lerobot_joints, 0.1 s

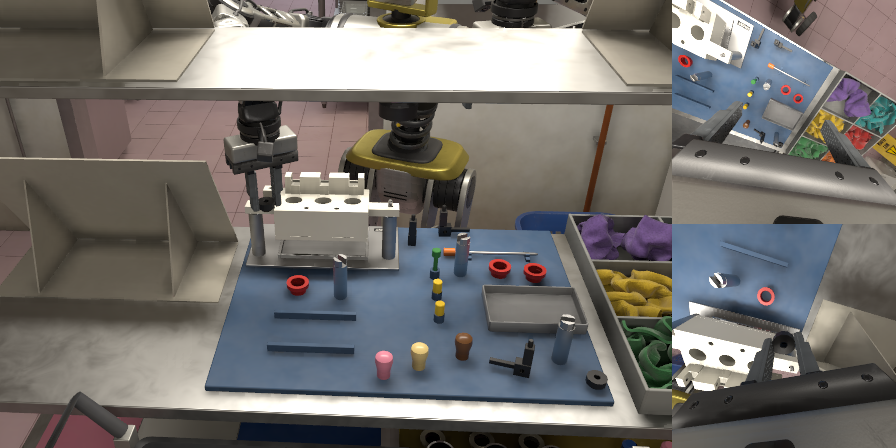R joints 114 8 -117 60 -58 83 -5, 546 -62 1063, 0 0 -100, 75 -66 0, 29. L joints 137 60 -98 106 -57 114 -95, 340 280 1224, 0 0 -100, -55 83 0, 110. Torso joints 431. Base. Camera 1380 448 1637, -77 -35 -54, -40 91 -2
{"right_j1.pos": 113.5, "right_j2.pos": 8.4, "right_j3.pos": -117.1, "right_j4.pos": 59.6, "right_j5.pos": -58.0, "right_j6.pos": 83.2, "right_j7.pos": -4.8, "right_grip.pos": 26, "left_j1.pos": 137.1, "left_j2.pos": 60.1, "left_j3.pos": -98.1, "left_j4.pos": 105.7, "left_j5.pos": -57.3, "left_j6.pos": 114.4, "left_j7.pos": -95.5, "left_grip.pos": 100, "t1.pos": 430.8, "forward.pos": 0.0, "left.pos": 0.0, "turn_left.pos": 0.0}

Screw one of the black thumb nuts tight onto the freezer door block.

{"right_j1.pos": 113.7, "right_j2.pos": 10.0, "right_j3.pos": -115.8, "right_j4.pos": 62.5, "right_j5.pos": -59.3, "right_j6.pos": 83.3, "right_j7.pos": -12.4, "right_grip.pos": 22, "left_j1.pos": 137.1, "left_j2.pos": 60.1, "left_j3.pos": -98.1, "left_j4.pos": 105.7, "left_j5.pos": -57.3, "left_j6.pos": 114.4, "left_j7.pos": -95.5, "left_grip.pos": 100, "t1.pos": 430.8, "forward.pos": 0.0, "left.pos": 0.0, "turn_left.pos": 0.0}
